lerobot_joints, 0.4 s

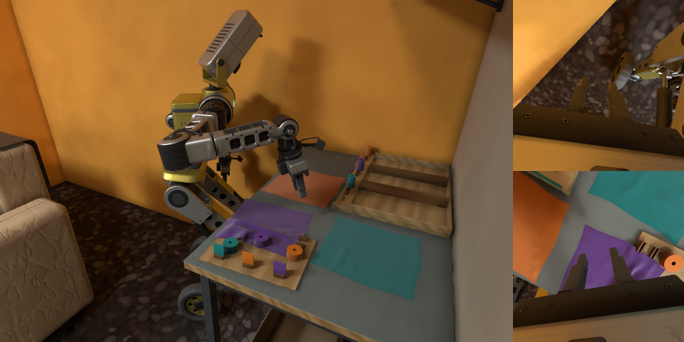R joints 89 106 -79 121 95 -83 4, 321 -444 858, 26 7 -96, 20 -98 -2, 36. L joints -63 15 0 127 0 -69 20, 29 288 510, -8 14 -99, 11 -98 -15, 30. Torso joints 257. Base. Camera 173 -1263 1321, 2 90 -44, 100 -3 -1
{"right_j1.pos": 89.3, "right_j2.pos": 105.8, "right_j3.pos": -79.4, "right_j4.pos": 120.7, "right_j5.pos": 95.1, "right_j6.pos": -83.0, "right_j7.pos": 4.0, "right_grip.pos": 33, "left_j1.pos": -63.3, "left_j2.pos": 14.7, "left_j3.pos": 0.2, "left_j4.pos": 127.0, "left_j5.pos": -0.1, "left_j6.pos": -69.5, "left_j7.pos": 19.6, "left_grip.pos": 27, "t1.pos": 257.1, "forward.pos": 0.0, "left.pos": 0.0, "turn_left.pos": 0.0}

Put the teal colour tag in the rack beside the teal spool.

{"right_j1.pos": 88.8, "right_j2.pos": 120.0, "right_j3.pos": -78.6, "right_j4.pos": 123.0, "right_j5.pos": 95.0, "right_j6.pos": -84.6, "right_j7.pos": 7.1, "right_grip.pos": 33, "left_j1.pos": -63.3, "left_j2.pos": 14.7, "left_j3.pos": 0.2, "left_j4.pos": 127.0, "left_j5.pos": -0.1, "left_j6.pos": -69.5, "left_j7.pos": 19.6, "left_grip.pos": 27, "t1.pos": 256.8, "forward.pos": 0.0, "left.pos": 0.0, "turn_left.pos": 0.0}
